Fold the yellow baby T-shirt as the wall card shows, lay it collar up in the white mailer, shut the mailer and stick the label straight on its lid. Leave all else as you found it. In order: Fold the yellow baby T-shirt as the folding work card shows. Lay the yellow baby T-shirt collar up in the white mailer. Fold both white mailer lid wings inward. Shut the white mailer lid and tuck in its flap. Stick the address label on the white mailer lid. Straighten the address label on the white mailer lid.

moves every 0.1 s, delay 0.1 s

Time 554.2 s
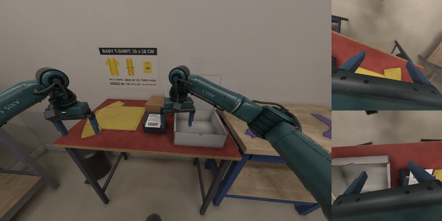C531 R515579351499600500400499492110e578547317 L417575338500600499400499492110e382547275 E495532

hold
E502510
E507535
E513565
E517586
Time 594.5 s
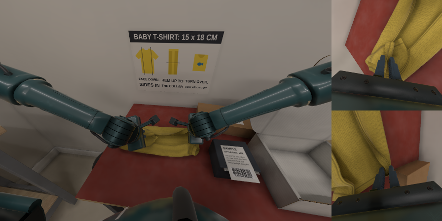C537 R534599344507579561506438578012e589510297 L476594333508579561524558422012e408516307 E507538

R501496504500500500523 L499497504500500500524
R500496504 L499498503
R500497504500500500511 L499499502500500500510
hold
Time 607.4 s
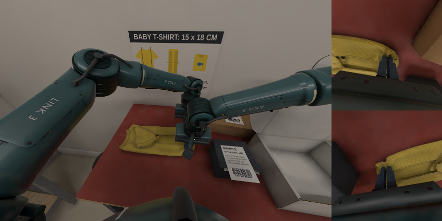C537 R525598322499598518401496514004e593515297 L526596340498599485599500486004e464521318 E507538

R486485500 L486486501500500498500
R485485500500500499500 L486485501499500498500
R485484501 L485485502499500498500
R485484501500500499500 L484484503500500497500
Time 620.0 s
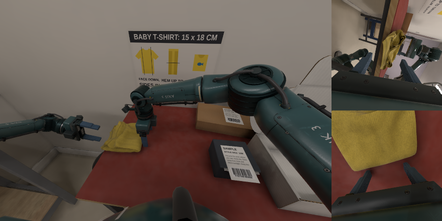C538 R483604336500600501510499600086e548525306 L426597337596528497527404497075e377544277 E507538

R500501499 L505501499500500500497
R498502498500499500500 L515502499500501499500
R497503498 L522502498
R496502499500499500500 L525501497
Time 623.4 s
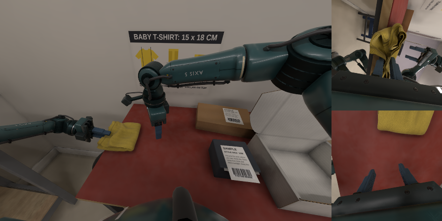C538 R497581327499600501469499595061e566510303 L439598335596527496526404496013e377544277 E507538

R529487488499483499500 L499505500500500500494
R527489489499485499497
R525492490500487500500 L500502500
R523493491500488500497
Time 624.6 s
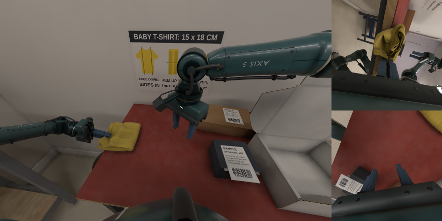C538 R519572318500600501432499574050e590507295 L438599335596528496528404497005e377545277 E507538

R517493494500494500500 L503484500501500512500
R518493494500494500500 L504483499501500512500
R518493495500494500500 L504483500501500512500
R517494495500495500500 L505484500500500513500
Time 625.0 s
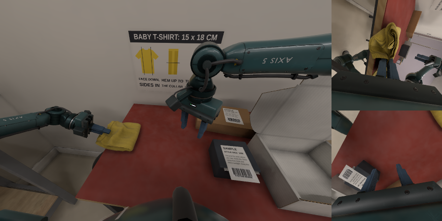C537 R526569316499600500426500567050e596507292 L440593335590544497544410496005e375541272 E507538

R516494495500495500500 L506485500500500513500e499491496
R515494496500495499500 L507486500501500512500e500491498
R514495496500495499500 L508486500501500512500e502491501
R513496496500496500500 L509487500501500513500
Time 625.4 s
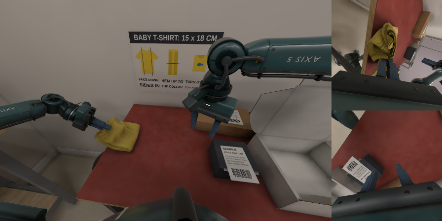C537 R533567314500600500421500561050e603508288 L443587335580560497560420495005e374538270 E507538

R513495496500496500500 L510486500501500513500
R513496496499496500500 L511486500500500513500
R512497496499496500500 L512487500500500513500
R513497496500496500500 L512487499501500513500
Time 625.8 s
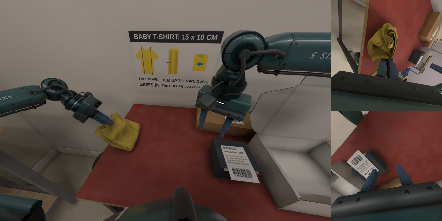C537 R539564312500600500417500556050e608508284 L447580335567575498574433495005e375533273 E507538

R514497496500497500500 L512487499501500512500
R513497496500497500500e510499490 L512489499501500512500
R511497496500497500500 L512491500500501513500
R510497496500497500500 L513493499500501513500
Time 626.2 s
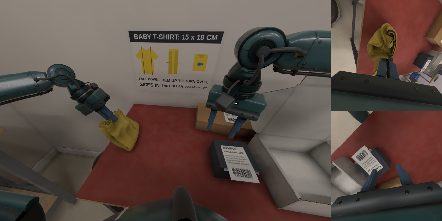C538 R545563311499600500414500551050e613509280 L453575335551586499586449494005e378527278 E507538

R511498497500497500500 L514493499501500512500
R511497497500497500500 L514493498501500512500
R511496496500497499500 L515493498501501513500
R513497496500497499500 L517491498501501513500
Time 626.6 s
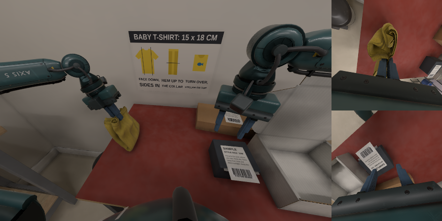C538 R550562309499600500412500547050e617510277 L459572334534594500594466493005e385520286 E507538

R514497496500497500500 L519487498501501512500
R515497496500497500500 L519485497501501510500
R515497496500497500500 L518483496500501509500
R513498496500498500500 L518482495500501508500
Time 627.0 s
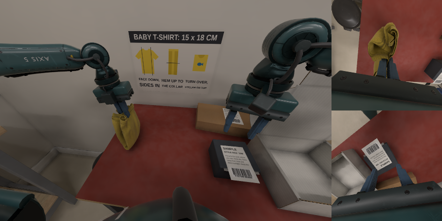C538 R556561307500600500410500543050e621512272 L467567333516599501598484491005e395511294 E507538

R512498495500498500500 L518482494500501507500e523479506
R512498496500497500500 L518481493501502506500
R512499496500497500500 L517480492501501505500
R512499496499498500500e507501489 L517480492500501504500
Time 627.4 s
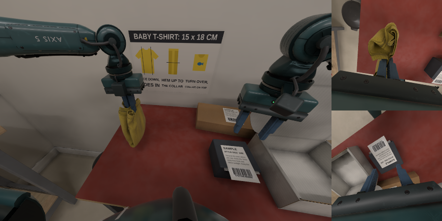C538 R561559306500600500408500539050e625514268 L475559330505600501599495489005e405501297 E507538

R513499496499498500500 L518481491
R514498496500497500500 L520482491500501501500
R513499496 L520484491500501501500
R513499496500498500500 L522484490
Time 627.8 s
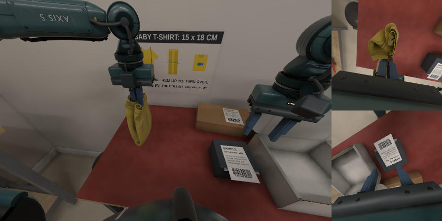C538 R567559304499600499407500535050e628516263 L483551327501600501599499488005e413496298 E507538

R513498497500498500500 L523485490500501500500
R513499497500498500500 L523486489
R513499497500498499500 L522487488
R512499497 L522488487
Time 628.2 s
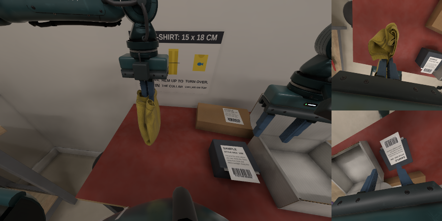C538 R573559302499600500405499533050e631518258 L493544322501600501599499487005e421491299 E507538

R511499497500499500500 L521489487
R510499498 L517493489500501500500
R507500499 L512496493e510494497
R503500500 L505498497
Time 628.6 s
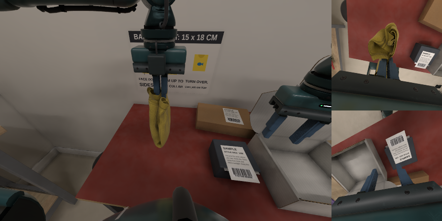C537 R578558301499600500405500531050e633521254 L502540317501600501599500486005e428488299 E507538

hold
L500500500
hold
hold
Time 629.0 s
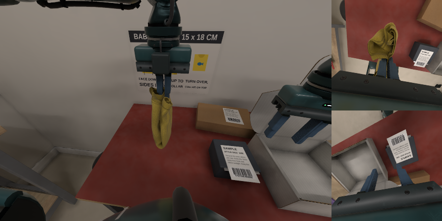C538 R578558301500600500405500531050e633521254 L503539316501600501599499486005e430487298 E507538

hold
hold
hold
hold
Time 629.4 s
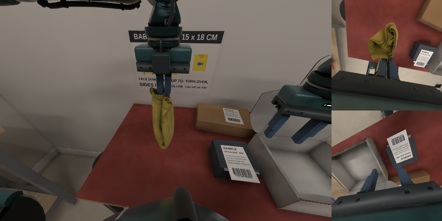C538 R578558301500600499405500531050e633521254 L503539316501600501599499486005e430487298 E507538

hold
hold
hold
hold
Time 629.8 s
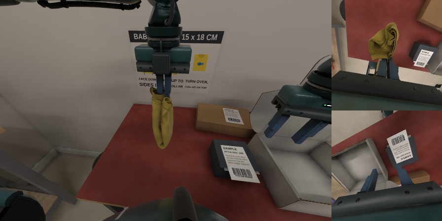C538 R578558301500600499405500531050e633521254 L503539316501600501599499486005e430487298 E507538

hold
hold
hold
hold
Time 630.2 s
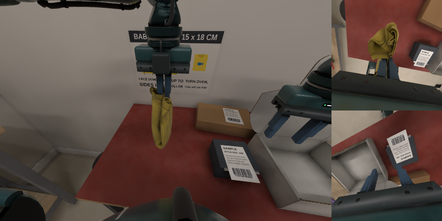C538 R578558301500600499405500531050e633521254 L503539316501600501599499486005e430487298 E507538

B500498500
B499495500
B498491500
B497488500
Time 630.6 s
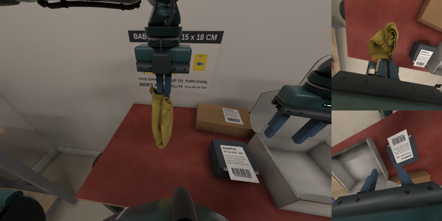C538 R578558301500600499405500531050e633521254 L503539316501600501599499486005e430487298 E507538

B497486500
B497483500
B496480500
B495477500
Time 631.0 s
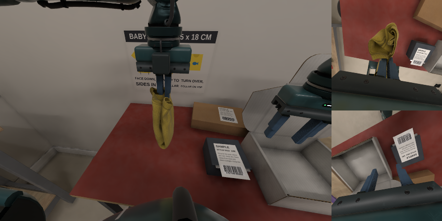C538 R578558301500600499405500531050e633521254 L503539316501600501599499486005e430487298 E507538

B495474500
B495472500
B494470500
B494469499
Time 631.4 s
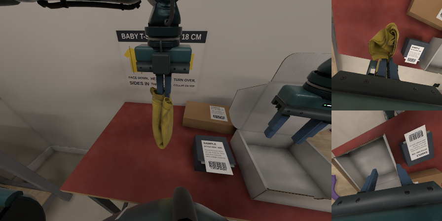C538 R578558301500600499405500531050e633521254 L503539316501600501599499486005e430487298 E507538

B493467499
B493465500
B493463500
B493462500
